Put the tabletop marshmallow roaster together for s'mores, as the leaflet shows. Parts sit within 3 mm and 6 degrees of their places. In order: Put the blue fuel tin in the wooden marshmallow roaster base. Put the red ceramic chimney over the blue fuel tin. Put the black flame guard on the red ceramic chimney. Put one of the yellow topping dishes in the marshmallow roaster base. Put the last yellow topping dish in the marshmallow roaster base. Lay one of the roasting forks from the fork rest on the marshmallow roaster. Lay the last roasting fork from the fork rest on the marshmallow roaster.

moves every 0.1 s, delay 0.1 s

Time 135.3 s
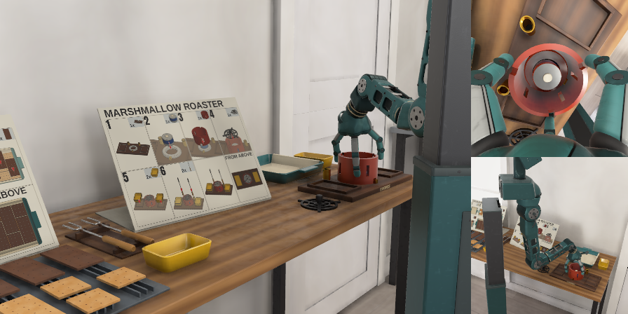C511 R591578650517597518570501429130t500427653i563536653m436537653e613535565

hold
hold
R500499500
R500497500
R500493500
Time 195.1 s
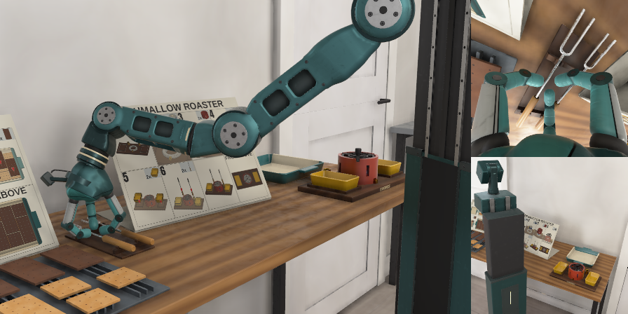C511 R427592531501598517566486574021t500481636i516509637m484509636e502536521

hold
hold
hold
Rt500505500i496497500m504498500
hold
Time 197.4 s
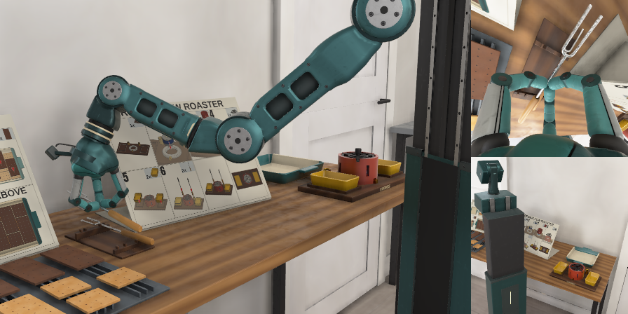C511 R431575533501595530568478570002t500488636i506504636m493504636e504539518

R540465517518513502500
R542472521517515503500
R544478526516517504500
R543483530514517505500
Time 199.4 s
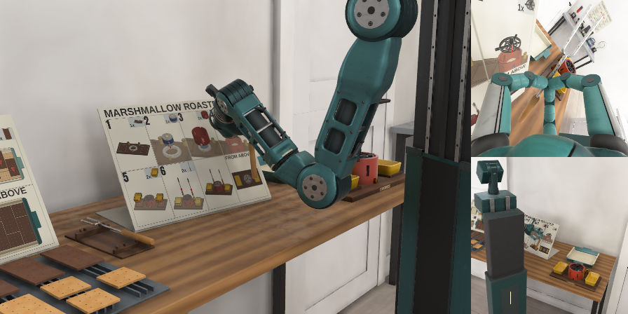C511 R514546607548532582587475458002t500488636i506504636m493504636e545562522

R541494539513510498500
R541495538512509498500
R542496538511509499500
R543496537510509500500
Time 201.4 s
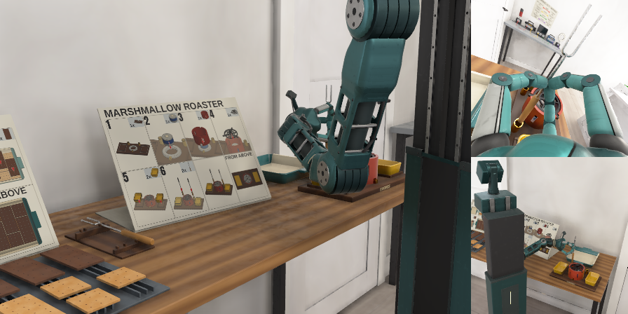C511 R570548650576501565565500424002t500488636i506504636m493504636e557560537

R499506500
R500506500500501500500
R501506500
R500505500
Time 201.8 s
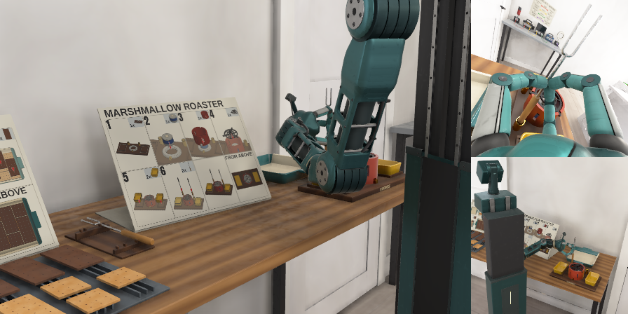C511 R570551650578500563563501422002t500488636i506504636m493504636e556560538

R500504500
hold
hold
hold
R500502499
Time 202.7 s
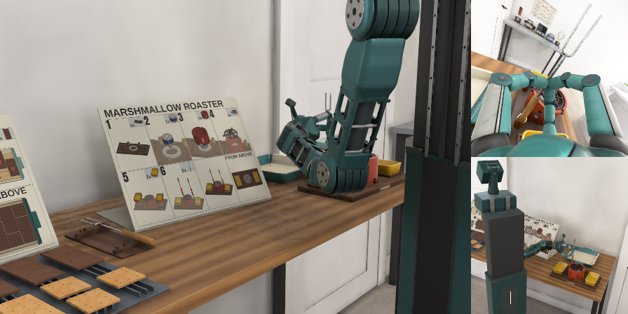C511 R569554650576500565565500424002t500488636i506504636m493504636e556560537

R500513499
R500511500
R500508500
hold
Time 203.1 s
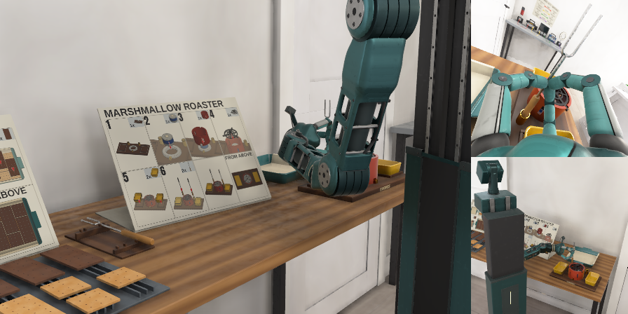C511 R569559650576499565565500424002t500488636i506504636m493504636e557561536

hold
Ri496498497
Rt500501499i500500498m500500498
Rt500496500i506503500m495503500
Rt500493501i510506501m491505501
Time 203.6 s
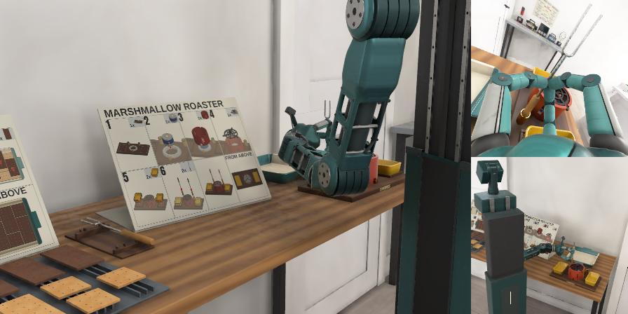C511 R569559650576499565565500424003t500488636i507504636m492504635e557560536

Ri509505501m491505501
hold
Rt500499500m498501500
hold
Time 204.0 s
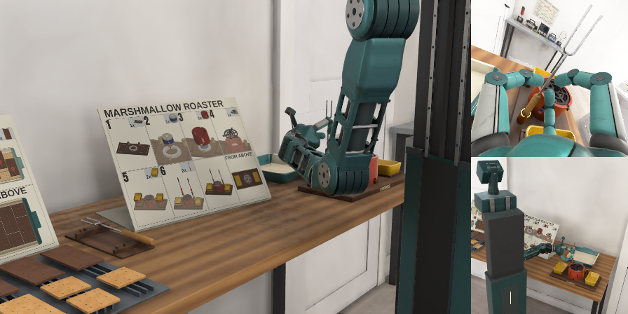C511 R569560650576500565565500424021t500481637i516509637m483510636e557561536

hold
R498500498
R496499496
R492499492
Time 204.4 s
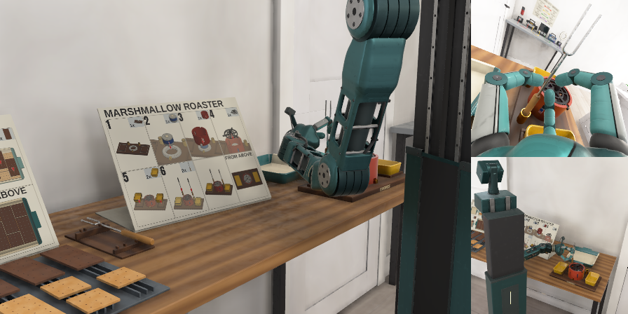C511 R569560650576500566566500424022t500481637i517510637m483510636e557561536

R489498489
R485498486
R483499483499499502500
R483502481498499504500
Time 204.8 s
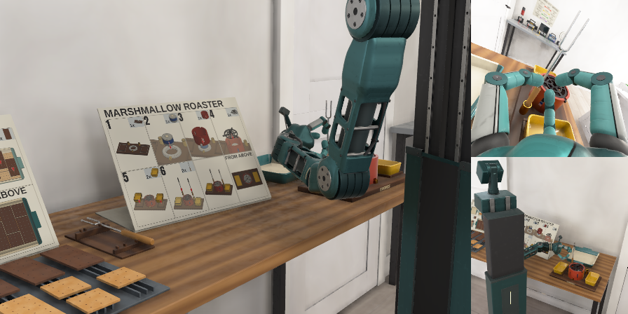C511 R564559645575500566566500425022t500481637i517510637m483510636e556561533

R485503481498499505500
R489503484498499505500
R492503489498499504500
R496503494498500503500
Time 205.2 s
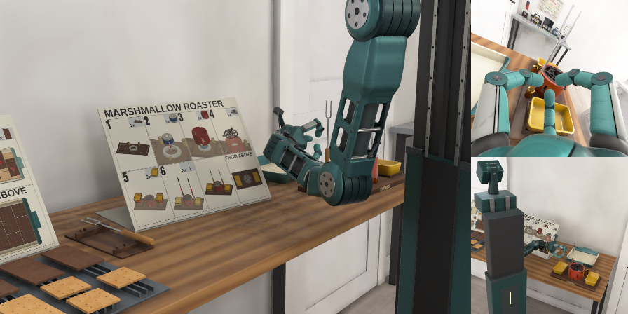C511 R558560638574507567567503426022t500481637i517510637m483510636e556563527

hold
R500500500
hold
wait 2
R497503495498499502500
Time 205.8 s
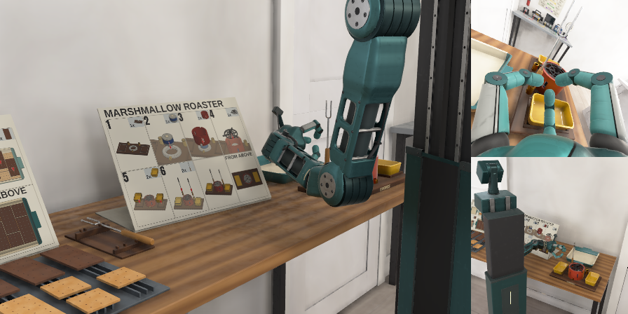C511 R557561637574509567567503426022t500481637i517510637m483510636e556563526

R493506489496498505500
R486511480492496509500
R479515472489494512500
R472518464486491514500
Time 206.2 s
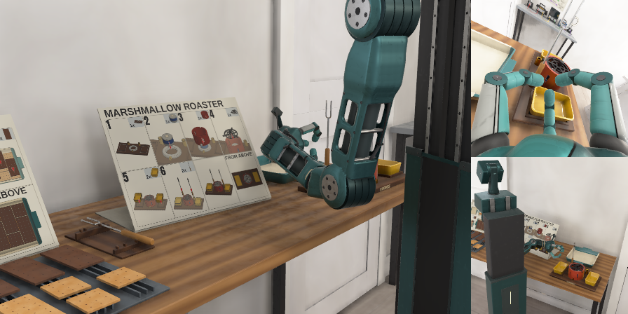C511 R554564633571518568569503428022t500481637i517510637m484510636e557564523

R466518460484488515500
R461516459483486514500
R458512460483485513500
R457508461484484511500
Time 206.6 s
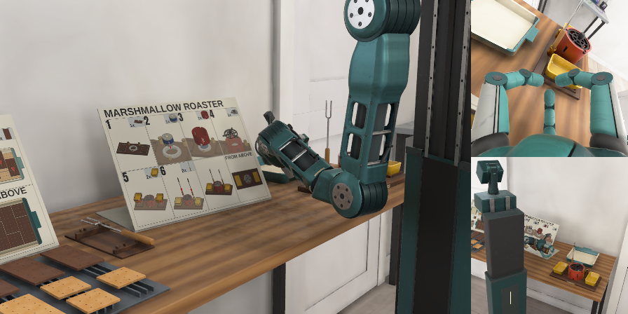C511 R540572617553546571579504439022t500481637i517510637m484510636e561565514

R456504461485483509500
R456502460486483508500
R456499460487483507500
R456497460488482506500
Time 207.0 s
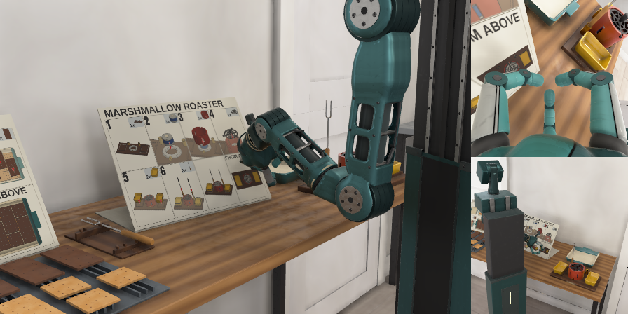C511 R521574600528567569591504458022t500481637i517510637m484510636e562566511

R456495459488482505500
R458494458489482503500
R459494457489482502500
R459494457489482501500
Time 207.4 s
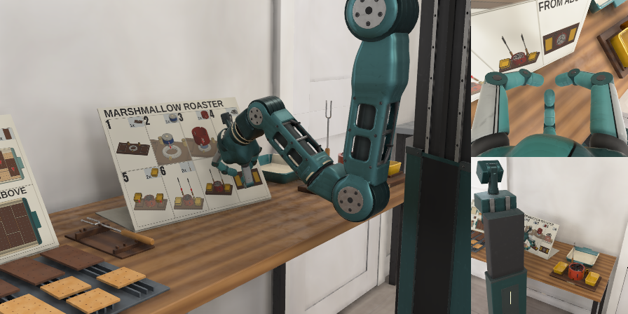C511 R503573583507579562598506482022t500481637i517510637m484510636e560565512

R459493456490482500500
R459493456490482498500
R459493456491483496500
R458493458492483494500
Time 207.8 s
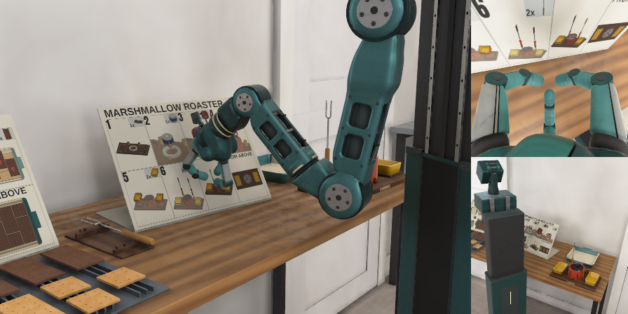C511 R485571564492586550600504508022t500481637i517510637m484510636e552564514

R456494459492482493500
R453496462493482491500
R451499466494482488500
R448503473496481486500
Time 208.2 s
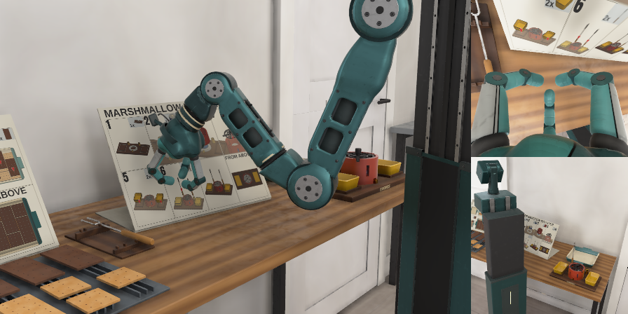C511 R467569547491592538595496532022t500481637i517510637m484510636e535560517

R447508481496480484500
R450516491496481484500
R455522499496482485500
R465525504497485487500
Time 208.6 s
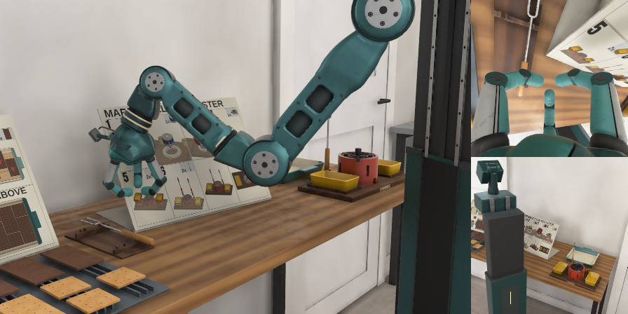C511 R446572538503595532579478557022t500481637i517510637m484510636e514548518

R475525506497488490500
R486522505498493494500
R494516504499496498500
R499509502
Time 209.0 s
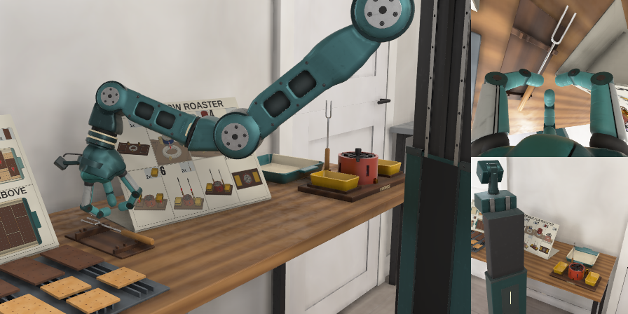C511 R435582540513595530564469570022t500481637i517510637m484510636e502536521

hold
hold
R500500501
hold
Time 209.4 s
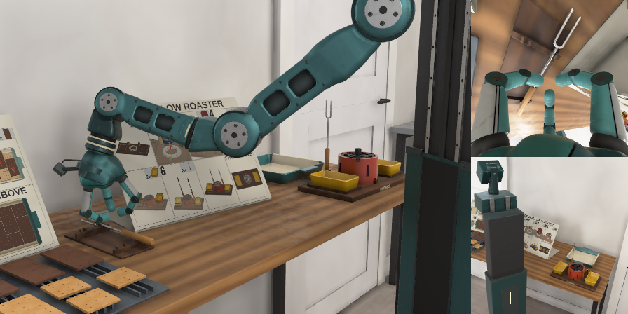C511 R435584540512595530563469571022t500481637i517510637m484510636e502536522

hold
R500503500
R500506500
R500511501
R500514501
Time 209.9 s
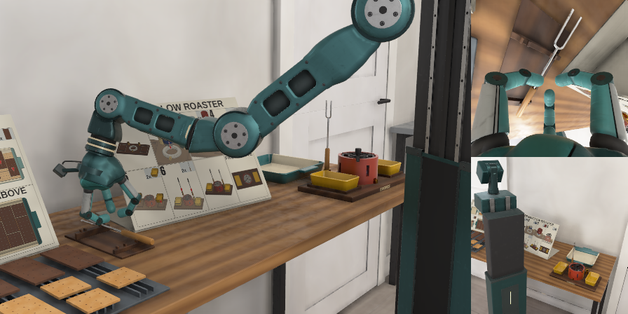C511 R435585540512595530563469571022t500481637i517510637m484510636e502536522

R500514501
R500513500
R500509500
R500506500
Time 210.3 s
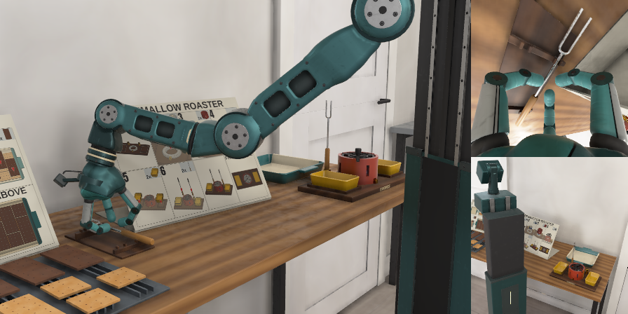C511 R435591541513595530563469571022t500481637i517510637m484510636e503537522

hold
hold
hold
Rt500506500i495497500m504498500
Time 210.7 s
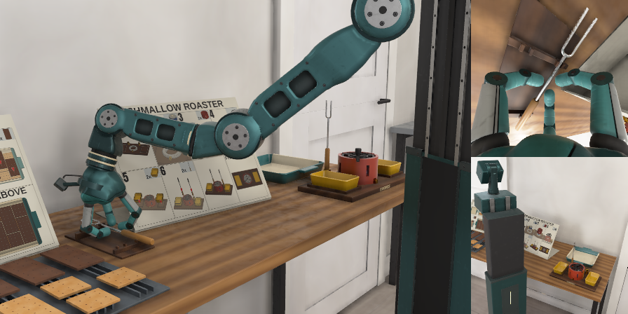C511 R435592541512595530563469571022t500481637i517510637m484510636e503537522

hold
Rt500505500i495497500m504498500
Rt500504500i495497500m504498500
Rt500504500i495497500m504498501
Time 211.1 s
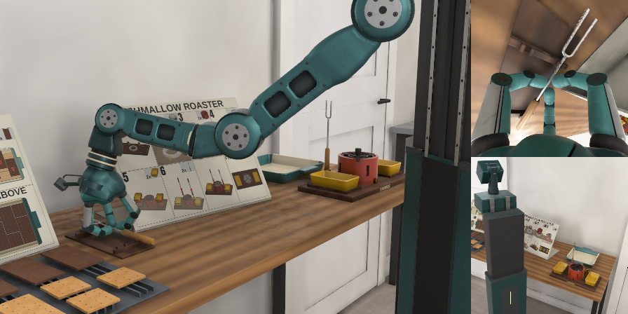C511 R435592541512595530563469571011t500487637i512507637m487507636e503537522

Rt500500499i495497499m504498500
Rt500499499i495497499m505497500
Ri495497499m505497499
Rm505497499
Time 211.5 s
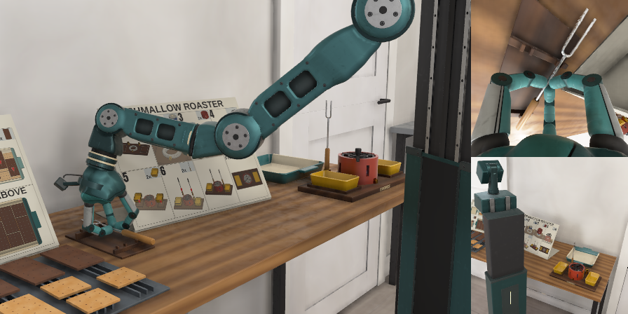C511 R435592541512595530563469571005t500486637i507504637m492505637e503537522

Rt500502499i498499498m502499498
Rt500504497i495497495m504498495
R500499499
R500494500t500504498m505497496
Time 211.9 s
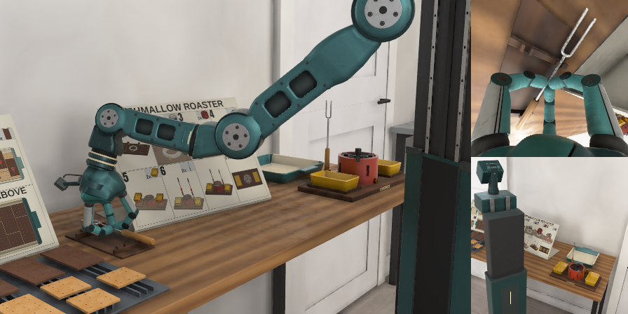C511 R435592541512595530563469571003t500487636i507504637m492505637e503537522

R500486500
R500476500500499502500
R502467500500496505500
R506460500499492510500
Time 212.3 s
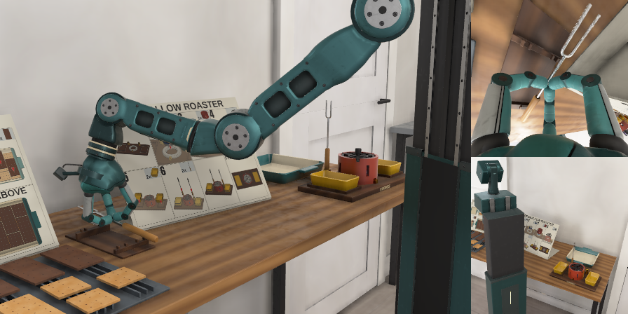C511 R435585540510595530563471572003t500488636i506504637m492505637e503537522

R510455503499488515500
R517453508499485520500
R523455515498484523500
R527459523498484524500
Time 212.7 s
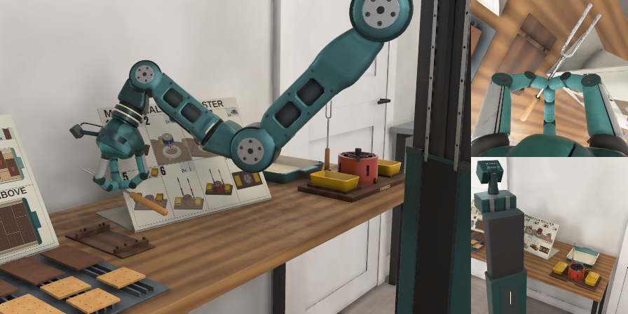C511 R439567542481594528554486583003t500488636i506504637m492505637e511544524

R528463530498485524500
R528467535498487523500
R526472537498489521500
R522477535499492518500
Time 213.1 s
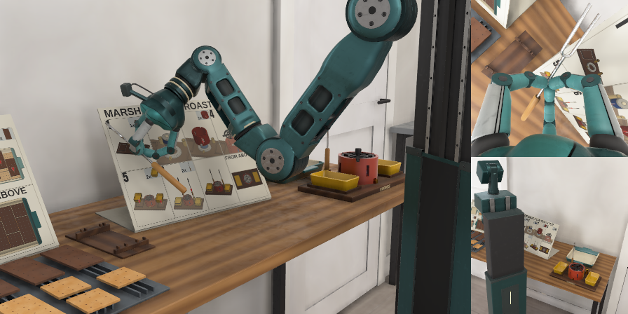C511 R449551555446582519538504593003t500488636i506504637m492505637e524551533

R516483529499494514500
R511489520499496509500
R506494512499498505500
hold
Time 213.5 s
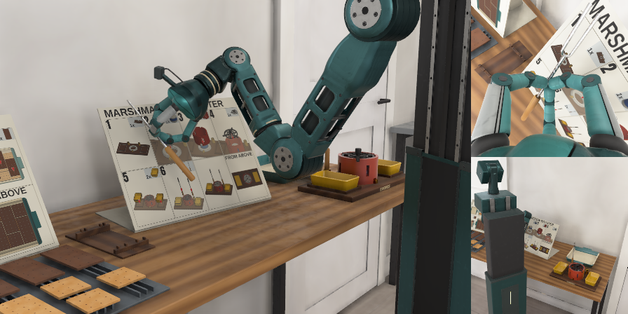C511 R455544565430571512529511595003t500488636i506504637m492505637e533552541

hold
hold
B499500501
B495500504
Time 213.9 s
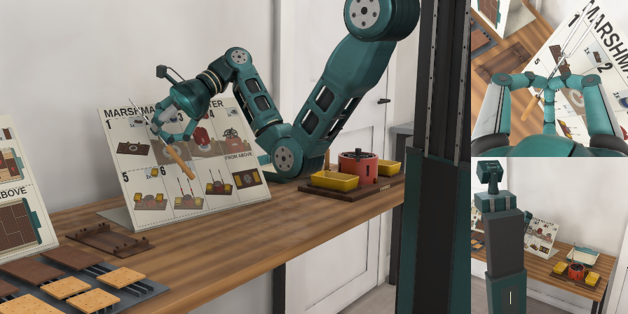C511 R456544566430570512528512595003t500488636i506504637m492505637e534552541

B489500508
B482500512
B476500517
B470499521
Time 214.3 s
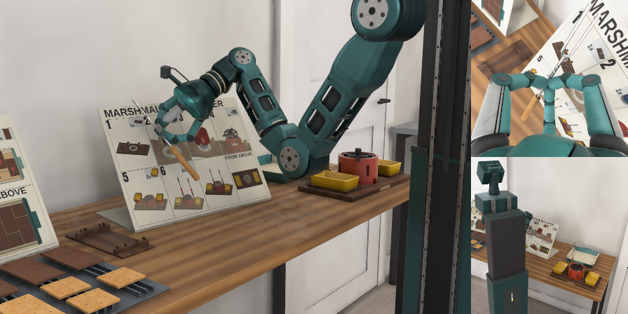C511 R459544564430570511526512596003t500488636i506504637m492505637e537552542

R501499500 B464499525
B459499528
R501499500 B454499531
B449498536
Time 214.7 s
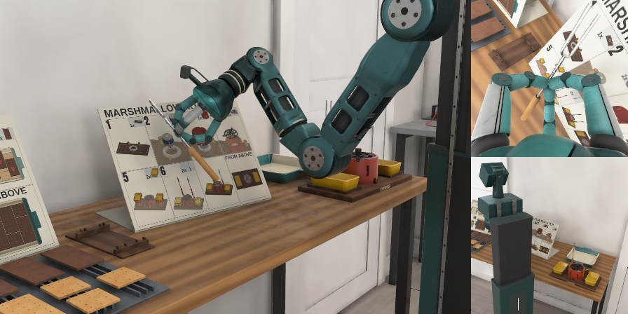C511 R470544559429570505519512597003t500488636i506504637m492505637e548552543

B444498539
B440498541
B436498542
B433497546
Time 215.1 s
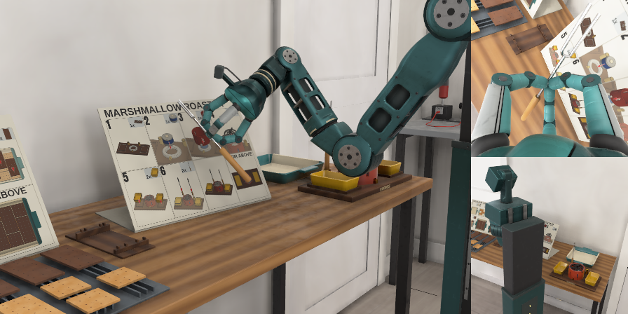C511 R488544554429570497508512599003t500488636i506504637m492505637e567552546

B430497549
B428497550
R500500500 B425496550
B424496552
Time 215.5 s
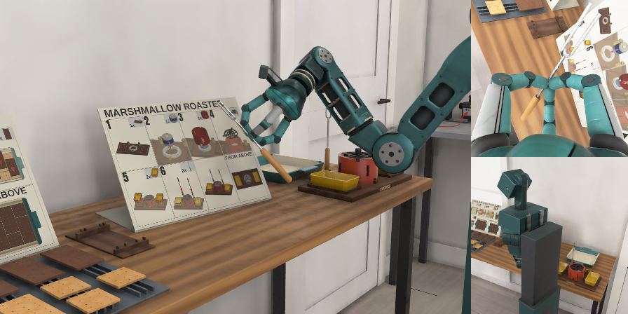C511 R511544551430570487494512599003t500488636i506504637m492505637e589552554

B423496551
B423496551
B423496552
B423496552
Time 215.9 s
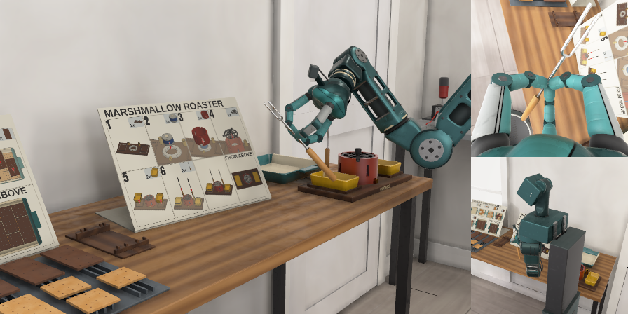C511 R536544550433570477479512597003t500488636i506504637m492505637e613552566

B424496551
B426496550
B428496548
B431497546
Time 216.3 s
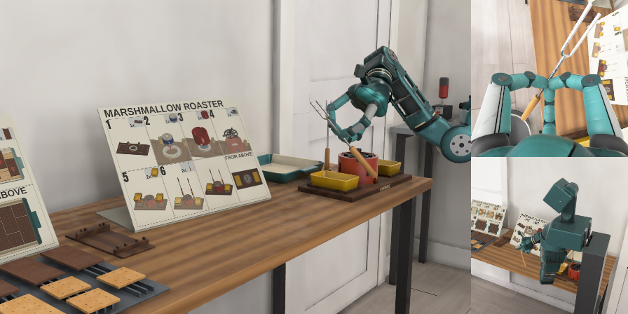C511 R560544554437570467464512593003t500488636i506504637m492505637e634552581

B434497544
B437497542
B441497540
B445498536
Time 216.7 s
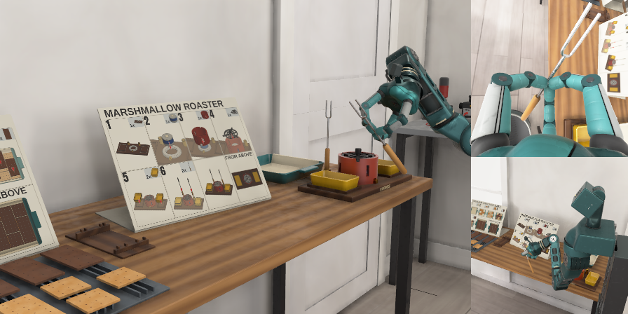C511 R580544560442570459453512587003t500488636i506504637m492505637e651552596

B450498533
B455498530
B461498527
B466499522
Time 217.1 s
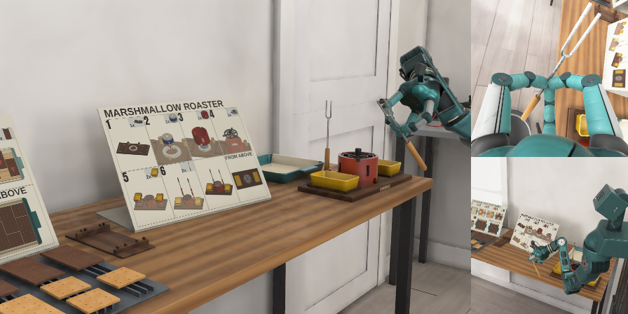C511 R595544566446570453444512582003t500488636i506504637m492505637e662552610

B471499517
R499500500 B477499514
B484499511
B490499506
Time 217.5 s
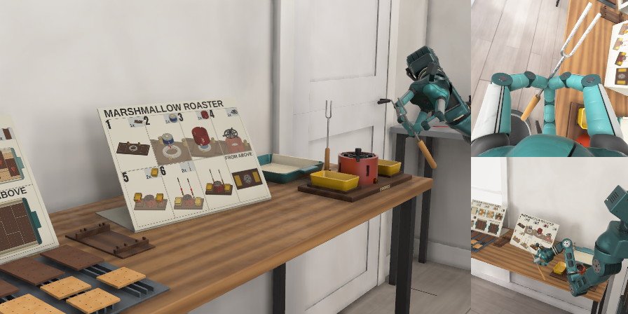C511 R603544571449570451440512579003t500488636i506504637m492505637e668552619

B495499502
B494499493
B486500478
R500500502 B475500459
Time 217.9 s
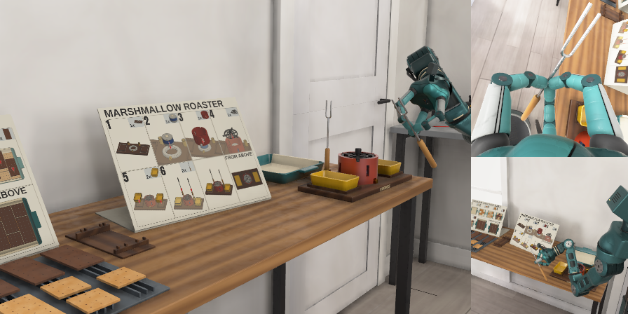C511 R603544574448570451440512579003t500488636i506504637m492505637e669552622

B466501442
R501498507 B460502429
B457503422
B457503422
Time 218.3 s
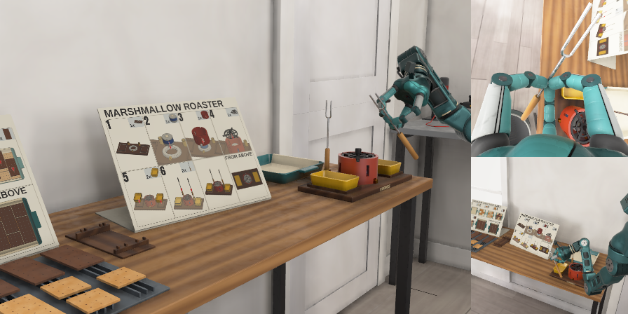C511 R599544607442570459453512588003t500488636i506504637m492505637e671552641

B460503427
B465503437
B473502450
B483501469
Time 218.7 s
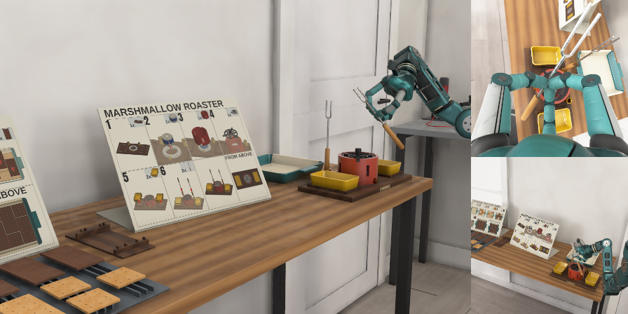C511 R600544645435570471470512595003t500488636i506504637m492505637e677552666

R499501497
R498501495
hold
hold
